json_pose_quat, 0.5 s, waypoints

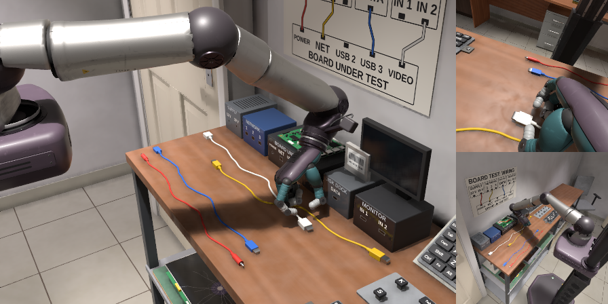R 558 -166 25, -3 -37 -93, -100 7 0, 17, tips 17 25 106, 17 69 107, 6 43 74, -10 40 66, -22 39 60. Base. Camera 45 -872 637, 39 79 -47, 88 -47 -5
{"arm": {"position": [0.558, -0.166, 0.025], "rotation": [0.139, 0.669, -0.719, 0.129], "gripper": 0.017, "thumb": [0.017, 0.025, 0.106], "index": [0.017, 0.069, 0.107], "middle": [0.006, 0.043, 0.074], "ring": [-0.010, 0.040, 0.066], "little": [-0.022, 0.039, 0.060]}, "base": [0.000, 0.000, 0.000]}

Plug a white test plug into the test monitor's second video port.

{"arm": {"position": [0.554, -0.168, -0.006], "thumb": [0.017, 0.024, 0.107], "ring": [-0.011, 0.040, 0.066], "little": [-0.021, 0.039, 0.060]}}
